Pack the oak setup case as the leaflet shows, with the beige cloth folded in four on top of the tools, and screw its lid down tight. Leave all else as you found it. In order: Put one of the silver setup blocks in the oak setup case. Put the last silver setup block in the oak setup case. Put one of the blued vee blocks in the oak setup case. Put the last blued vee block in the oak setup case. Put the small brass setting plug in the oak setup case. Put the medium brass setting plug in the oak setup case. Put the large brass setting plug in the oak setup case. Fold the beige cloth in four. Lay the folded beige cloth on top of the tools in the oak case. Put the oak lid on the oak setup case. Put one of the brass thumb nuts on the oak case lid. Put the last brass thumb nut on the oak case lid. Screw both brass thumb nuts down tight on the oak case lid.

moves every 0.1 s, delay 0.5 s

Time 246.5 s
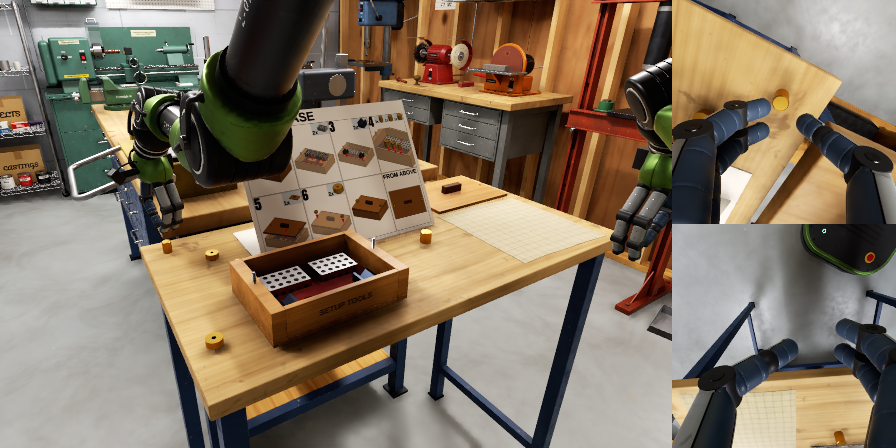C525 R620573395500600500414500449031t500503639i512551647m488551647e621553309 L415592447504600497423505563022t500519646i512480647m488480647e474526366

hold
hold
L502498498
L502498496501500500500
hold
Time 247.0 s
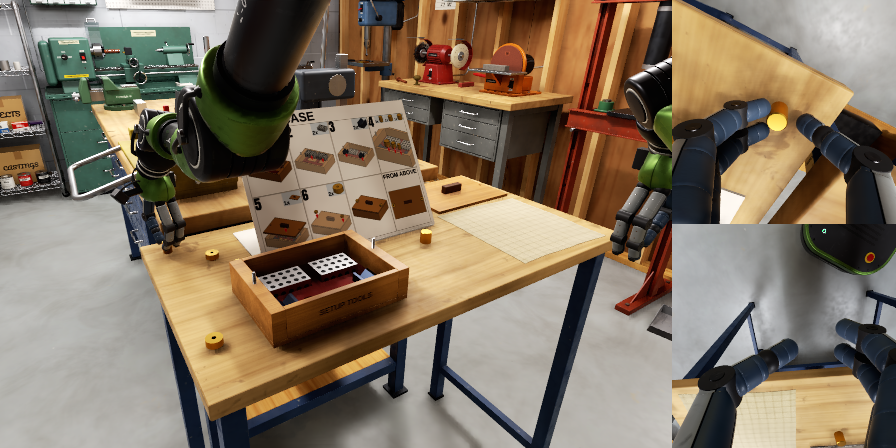C525 R620573395500600500414500449031t500503639i512551647m488551647e621553309 L415599447503600497423505563022t500519646i512480647m488480647e473525366

hold
hold
hold
Lt500488499i500510500m500510500
L501498499
hold
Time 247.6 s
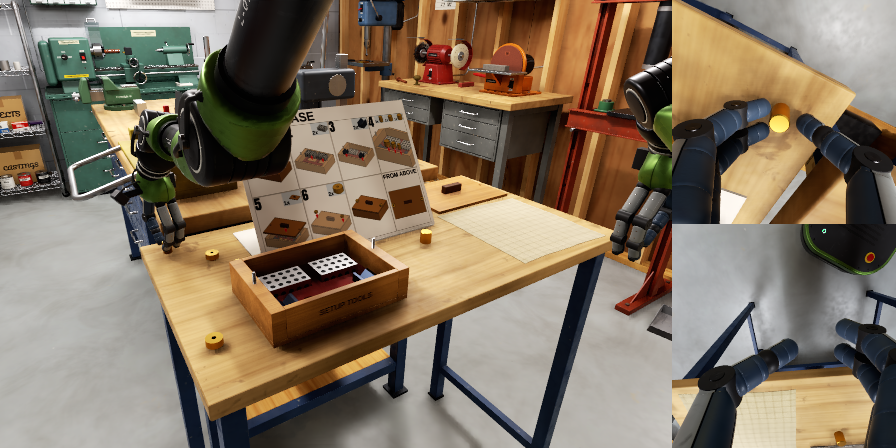C525 R620573395500600500414500449031t500503639i512551647m488551647e621553309 L415598446503600498423504563022t500519646i512480647m488480647e474526365

Lt500493499i500506499m500507499
Lt500489497i500510498m500511497
Lt500485495i500513496m500515495
Lt500482493i500515495m500516495
Lt500479490i500517493m500517493
Lt500477487i500518492m500518492
hold
